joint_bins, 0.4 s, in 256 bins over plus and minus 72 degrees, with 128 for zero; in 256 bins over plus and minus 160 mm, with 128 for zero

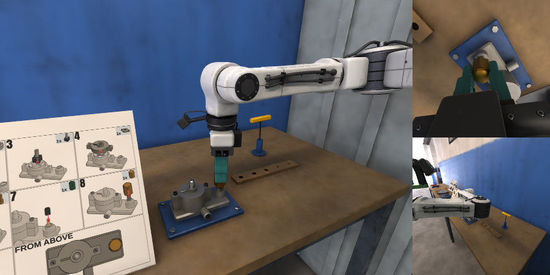R joints 28 83 -96 121 82 -88 -158, 756 197 93, 0 0 -100, -95 32 0, 26. Torso joints 416. Base. Camera 354 363 364, 88 -29 -37, -31 -95 -2

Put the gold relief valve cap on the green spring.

128 127 127 128 127 128 128 0 128 128 128 128
